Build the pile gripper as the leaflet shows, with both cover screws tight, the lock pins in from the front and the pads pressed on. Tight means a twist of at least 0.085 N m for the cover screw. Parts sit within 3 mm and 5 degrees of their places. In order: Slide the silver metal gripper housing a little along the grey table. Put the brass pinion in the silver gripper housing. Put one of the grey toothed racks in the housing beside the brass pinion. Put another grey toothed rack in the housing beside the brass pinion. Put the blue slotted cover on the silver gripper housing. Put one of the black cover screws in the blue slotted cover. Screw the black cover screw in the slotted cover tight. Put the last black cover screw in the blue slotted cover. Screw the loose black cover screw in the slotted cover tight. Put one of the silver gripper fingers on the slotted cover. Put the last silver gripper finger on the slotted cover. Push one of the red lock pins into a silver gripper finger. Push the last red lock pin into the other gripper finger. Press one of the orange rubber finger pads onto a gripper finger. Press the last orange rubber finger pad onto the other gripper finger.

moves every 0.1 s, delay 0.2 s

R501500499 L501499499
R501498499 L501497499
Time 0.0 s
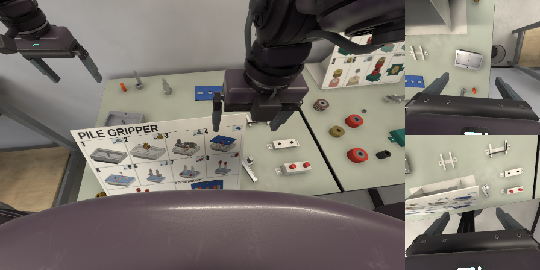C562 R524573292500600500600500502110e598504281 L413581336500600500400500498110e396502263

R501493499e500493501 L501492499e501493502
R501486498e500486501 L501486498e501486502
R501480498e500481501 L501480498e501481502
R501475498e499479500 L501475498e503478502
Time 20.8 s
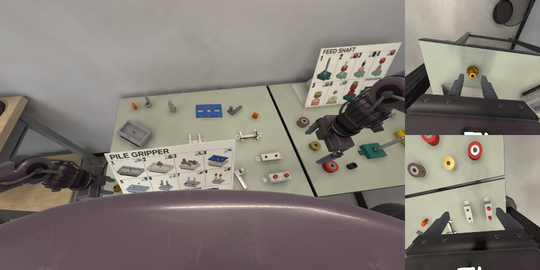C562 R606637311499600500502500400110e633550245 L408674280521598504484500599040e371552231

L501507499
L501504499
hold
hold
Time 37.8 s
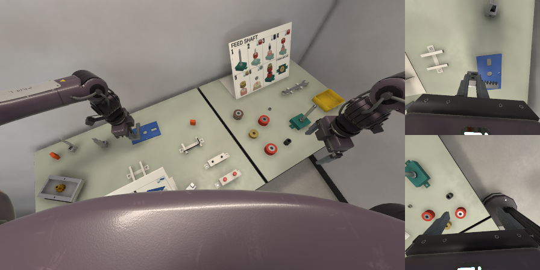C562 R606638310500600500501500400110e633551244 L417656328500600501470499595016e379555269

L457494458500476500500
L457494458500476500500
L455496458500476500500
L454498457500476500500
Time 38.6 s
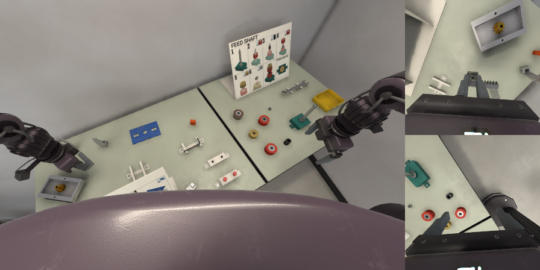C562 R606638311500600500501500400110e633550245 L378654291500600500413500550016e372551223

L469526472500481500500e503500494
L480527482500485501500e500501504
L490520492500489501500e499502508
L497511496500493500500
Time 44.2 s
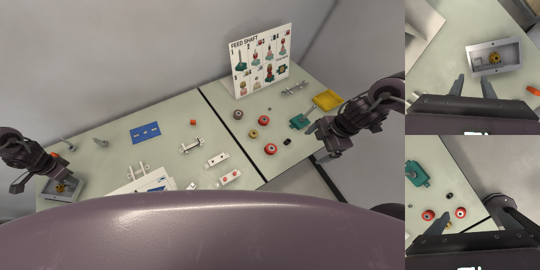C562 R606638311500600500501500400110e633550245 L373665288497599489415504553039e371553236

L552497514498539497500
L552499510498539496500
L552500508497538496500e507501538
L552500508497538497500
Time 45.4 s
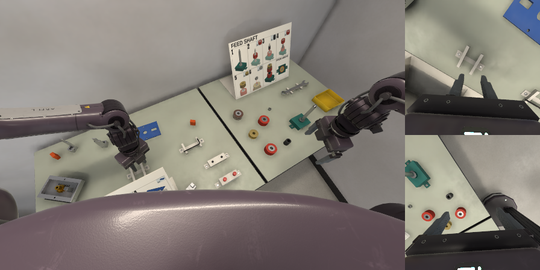C562 R606638310500600500501500400110e633550245 L440664300491599486571516569039e389557284

L552500493496538495500
L550500491496538495500
L549501489495538495500
L549502486495538495500e551503523
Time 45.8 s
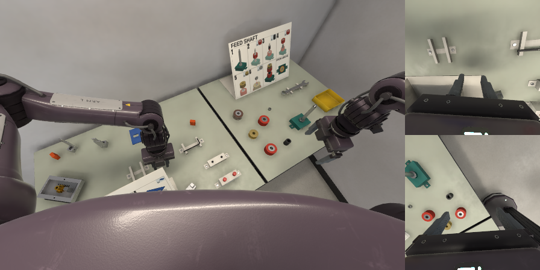C562 R606638310500600500501500400110e632550244 L463664298489598485598513516039e407560299

L547503484495537495500
L543504481495536495500
L533506478496530496500
L522506478497524497500
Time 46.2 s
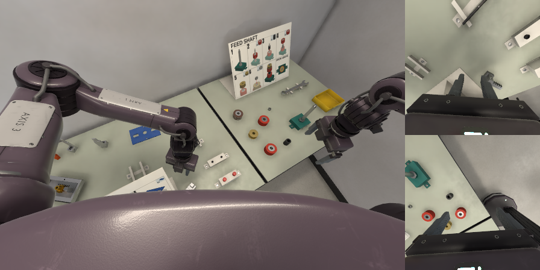C562 R606638310500600500501500400110e632550244 L484665292487598484591505459039e429562308

L511505482498516497500
L503503488499509498500
L499501493499504499500
L499500497
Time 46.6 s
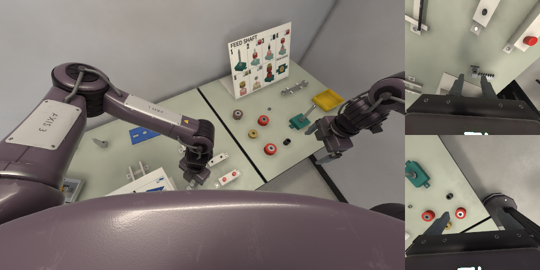C562 R605638310500600500501500400110e632550245 L491668285486598484577501437039e437564309

hold
hold
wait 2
L498500499
hold
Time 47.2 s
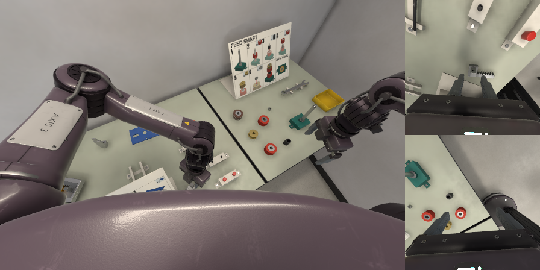C562 R605638310500600500501500400110e632550245 L491668284486598484577500436039e437564309

L498500499
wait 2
L499503499
L499507499501501500500
L500509498
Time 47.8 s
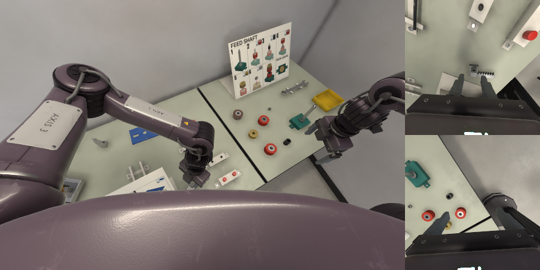C562 R605638310500600500501500400110e632550245 L490668284487598484577500436039e437565308

L500510497
L499513496
L498516495
L498513496
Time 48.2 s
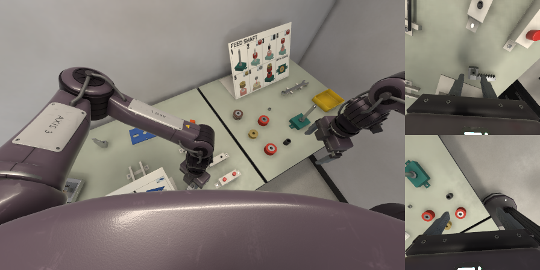C562 R605638310500600500501500400110e632550245 L490673283486598484576500435039e439568308

L498509499
L498504500
hold
hold
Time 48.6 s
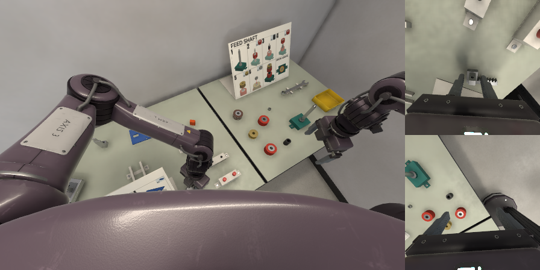C562 R605638310500600500501500400110e632550245 L490678283486598484576500435039e439570307

L499500499500500500461
hold
hold
hold
hold
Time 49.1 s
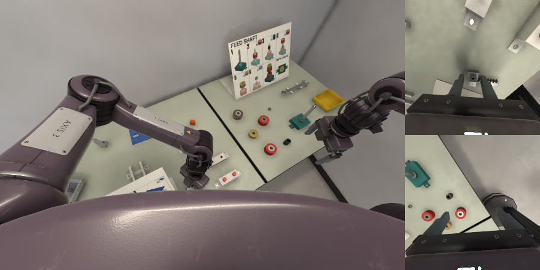C562 R605638310500600500501500400110e632550245 L490678282486598484576500435028e439570307

hold
L499499499
hold
L499497499
L500492499
L500486499
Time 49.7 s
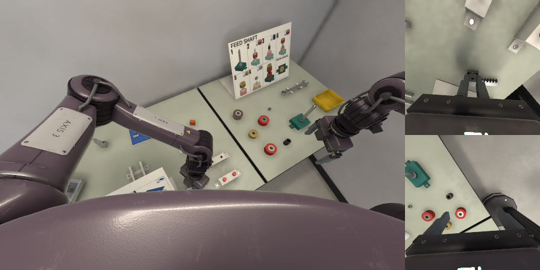C562 R605638310500600500501500400110e632550245 L490678282486598484576500435016e439570307

L499479498
L499477498
L498480499
L499487499
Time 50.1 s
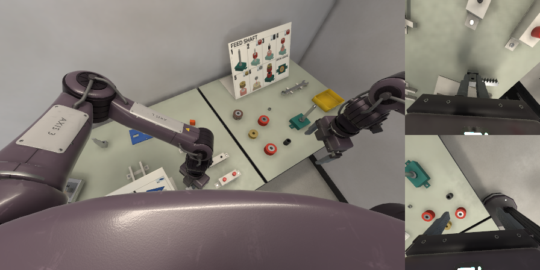C562 R605638310500600500501500400110e632550245 L490671282486598485576500435016e438566308

L499494499
hold
hold
L498499508
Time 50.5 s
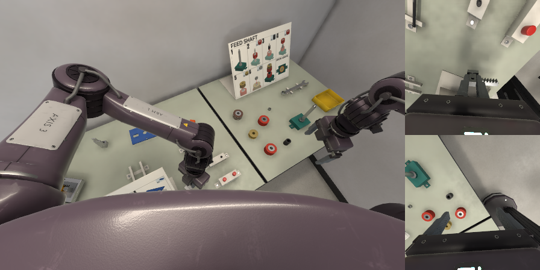C562 R605638310500600500501500400110e632550245 L490667282486598484576501435016e437564308

L496499518500498499500
L486497532500496499500e485488500
L474494541500495500500
L460490540500495500500
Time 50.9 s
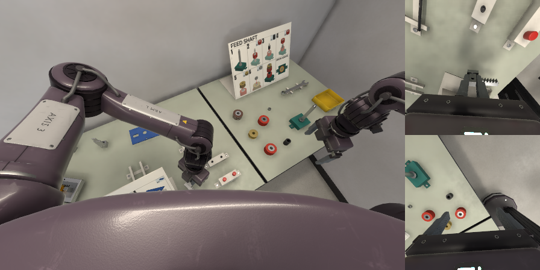C562 R605638310500600500501500400110e632550245 L489667288487598484577500437016e433562309

L449488531500495500500
L443487520500494500500
L441487510500494500500
L441488502500494500500
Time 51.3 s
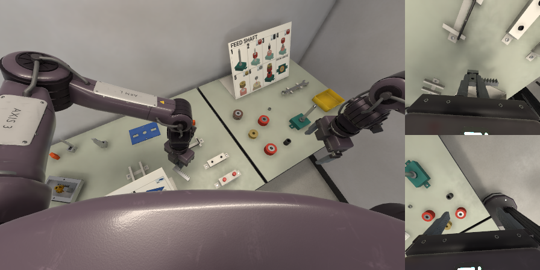C562 R605638310500600500501500400110e632550244 L470663303488598483582500443016e414554303

L440489498500494500500e454485469
L440490497500494500500e458486466
L440491497500494500500e462490463
L440491496500494500500
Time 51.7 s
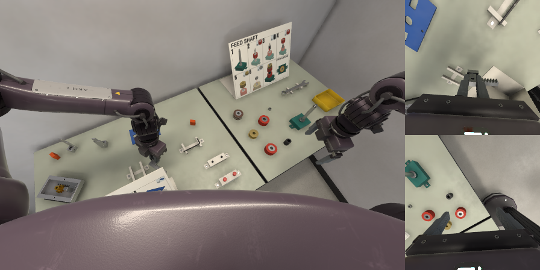C562 R606637310500600500501500400110e633550244 L444658305490598482587500451016e393547289

L440491493500494500500
L440491491500495501500
L440492491500495501500
L439493489500494500500
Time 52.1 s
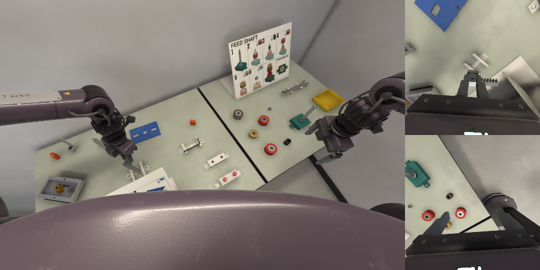C562 R606638310500600500501500400110e633550244 L419654303492598482591499459016e379546269

L439494487500494500500
L439496485500494501500
L439498483500494501500
L440499482499494501500
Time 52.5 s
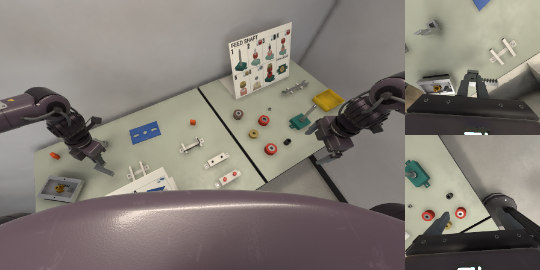C562 R606638311500600500501500400110e633550245 L392652298494598481594499467016e372549249

L442500482499494500500
L444501481500494500500
L444503480500494501500
L447508481500495501500
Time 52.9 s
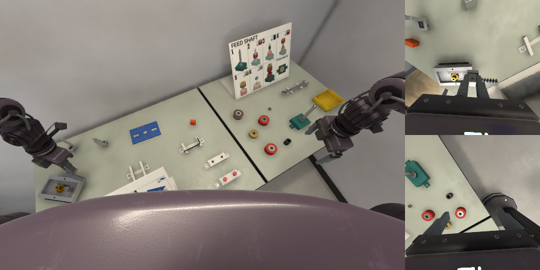C562 R606638311500600500501500400110e633550245 L366652291496598480597499476016e371553238

L452515482500495501500
L464522485500495501500
L476526490500497501500
L488521495500498501500
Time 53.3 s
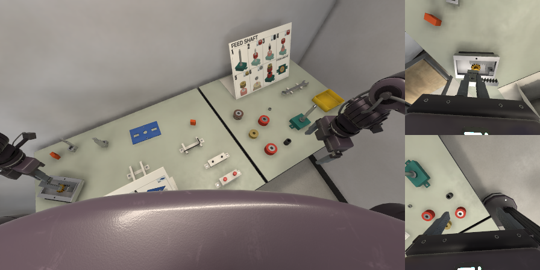C562 R606638311500600500501500400110e633550245 L344658282497598480599500485016e371553239

L496512498e503505513
L500504499
hold
L501498500
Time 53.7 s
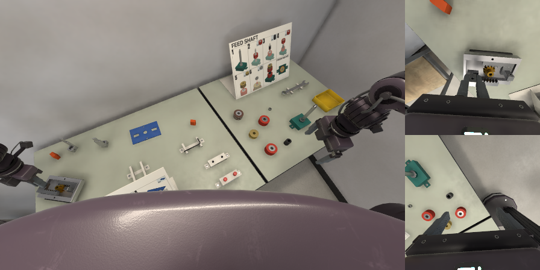C562 R606638311500600500501500400110e633550245 L339667280497598479599500487016e371554243

hold
L501499500
L502502500
L502505500
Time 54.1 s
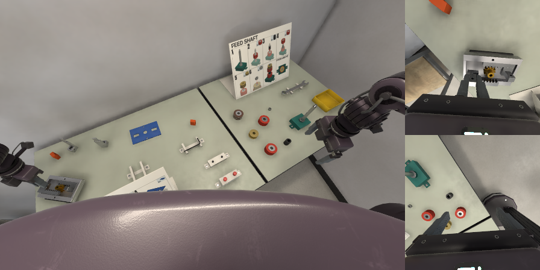C562 R606638311500600500501500400110e633550245 L338667281497598480599500487016e371554244

L501505499
L501503499
L501501498
L501500497
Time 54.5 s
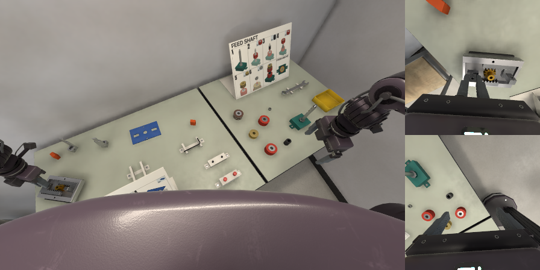C562 R606638311500600500501500400110e633550245 L339669281497598480599500487016e372555245

L500499497499499500500
L500499498
L501501499500500500500
L501503499
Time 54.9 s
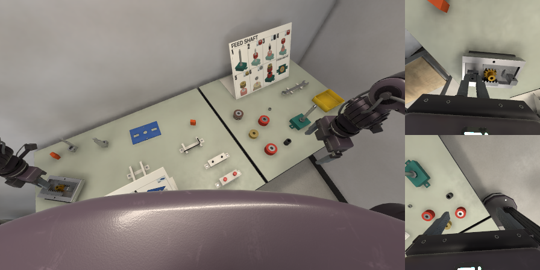C562 R606638311500600500501500400110e633550245 L338670280497598479599500488016e372555246

L501502499
hold
hold
hold
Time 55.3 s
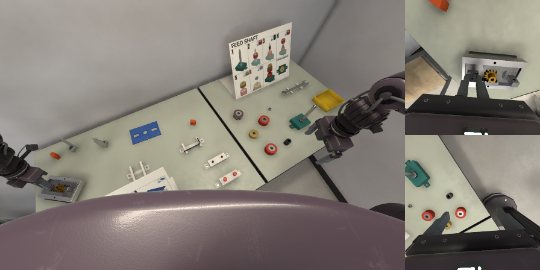C562 R606638311500600500501500400110e633550245 L339671280497598479599500488016e372555247

hold
hold
L502498499
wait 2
L502500500
L502502500
L501503500
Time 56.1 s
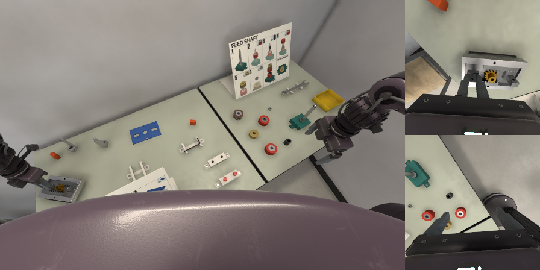C562 R606638311500600500501500400110e633550245 L339671280497598479599500488016e372555247

L501502500
L501500500
hold
hold
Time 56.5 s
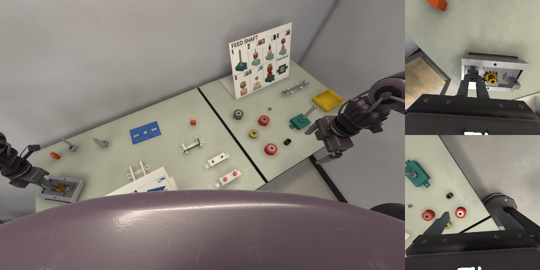C562 R606638311500600500501500400110e633550245 L339673280497598479599500488016e372556248

L501499500500500500517
hold
hold
hold
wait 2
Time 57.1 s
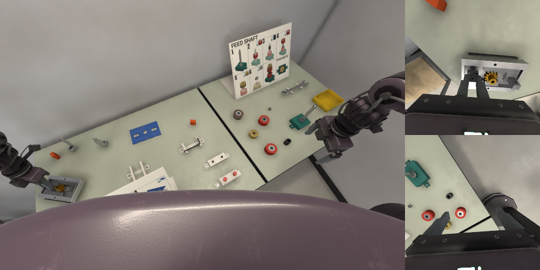C562 R606638311500600500501500400110e633550245 L339673281497598479599500487024e372556249

L501499498
hold
hold
hold
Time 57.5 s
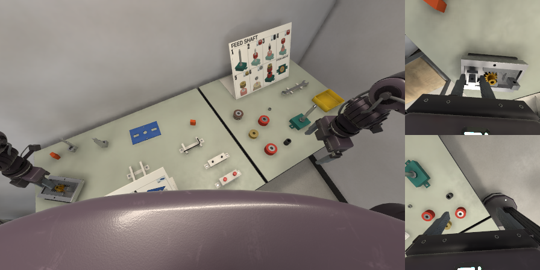C562 R606638311500600500501500400110e633550245 L339673280497598479599500488033e372556248

L500495499
L500490499
L500485499
L503483500500498500540
L512486509501491501540
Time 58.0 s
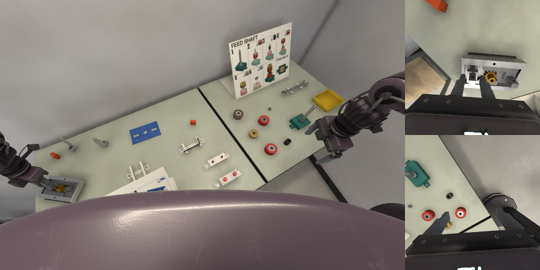C562 R606638311500600500501500400110e633550245 L339670280497598479599500488033e372555246

L524492519502483503540
L536496530503476505540
L545497536503470505540
L547499538504467505540
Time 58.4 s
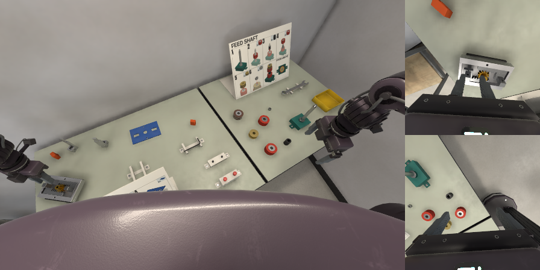C562 R606638311500600500501500400110e633550245 L346666287498598481600503506033e372554246

L547500538504467505540
L548501539504467505540
L549501539504467504527
L549502539504467504500
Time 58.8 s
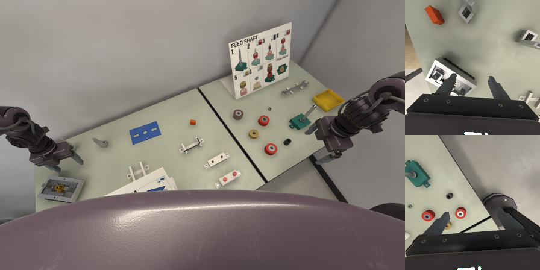C562 R606638311500600500501500400110e633550245 L366666304498599485585509552090e373555255

L549502539504467503500
L549504538504467503500
L549505536504467502500
L549503536504467502500
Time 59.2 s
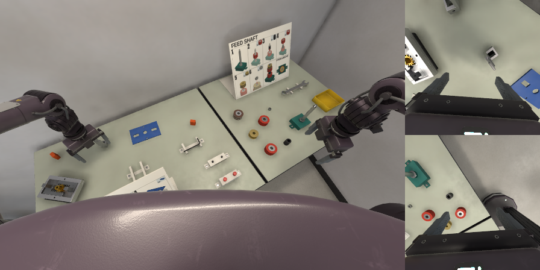C562 R606638311500600500501500400110e633550245 L387667321499600490549509587110e379559268

L547502536504467502500
L545504536504467501500e527511533
L542507534504469500500
L536508530503473500500
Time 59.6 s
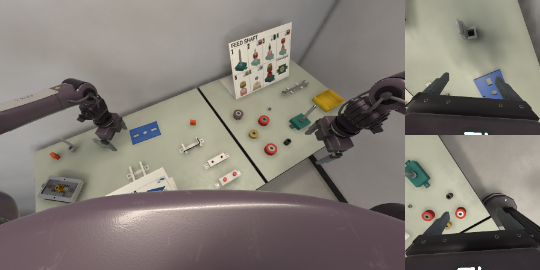C562 R606638310500600500501500400110e633550244 L408669338499600495500505600110e388564282

L529509522502479500500
L519508514502486500500
L510507507502491500500
L503504501
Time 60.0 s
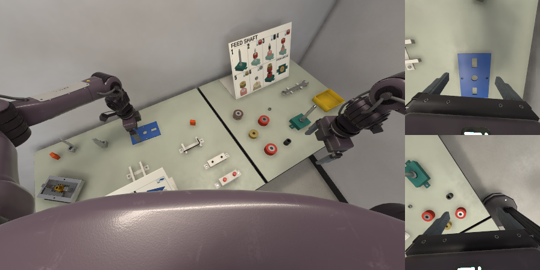C562 R606638310500600500501500400110e633551244 L423673350500600499464501593110e398569290

hold
L499499499500500500500
hold
hold
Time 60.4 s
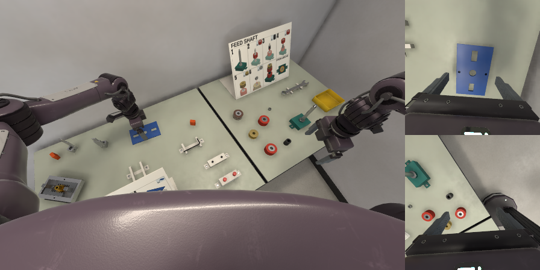C562 R606638310500600500501500400110e633551244 L425674351500600500459500591110e399570291

hold
hold
L498500498
L497500499
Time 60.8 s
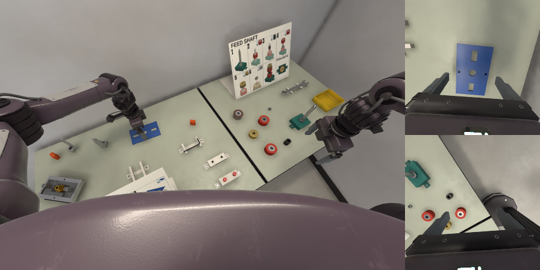C562 R606638310500600500501500400110e633551244 L425674351500600500459500591110e399570291

hold
hold
hold
L501506498
L501512498500501500500
